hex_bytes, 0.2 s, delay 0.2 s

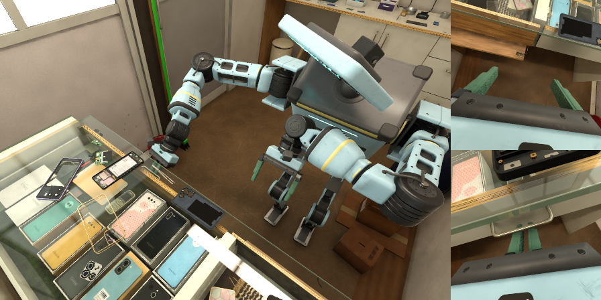R -271 773 572, -49 69 -52, -74 -1 68, 10. L 160 635 433, -35 82 -45, -79 0 61, 110. Camera 793, 2 73 68, 100 -3 0

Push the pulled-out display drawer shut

8137FE814800800800E72800800800800800800000
